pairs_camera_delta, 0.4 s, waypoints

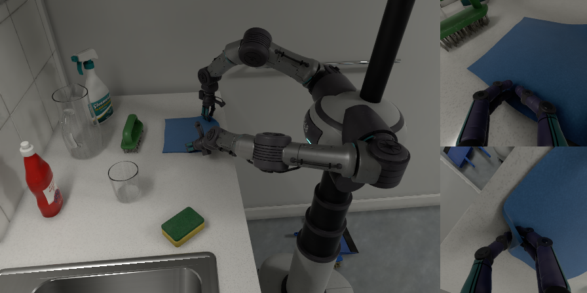R -41 -106 1246, -4 77 63, -57 50 -65, 2, tips 0 -7 98, 8 7 98, -8 6 98. L -96 0 1122, -55 13 83, 79 -23 56, 3, tips 0 8 96, 8 -7 96, -8 -7 97. Camera 715, 1 -78 -62

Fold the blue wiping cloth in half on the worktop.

R: position x=-2 y=-11 z=-24 rotation rx=+6.2 ry=-11.6 rz=-6.3 grip=-2 thumb thumb_x=+0 thumb_y=+9 thumb_z=-4 index index_x=+0 index_y=-6 index_z=-2 middle middle_x=+0 middle_y=-8 middle_z=-2 | L: position x=+0 y=+0 z=+0 grip=+1 thumb thumb_x=+0 thumb_y=+0 thumb_z=+0 index index_x=+0 index_y=+0 index_z=+0 middle middle_x=+0 middle_y=+0 middle_z=+1
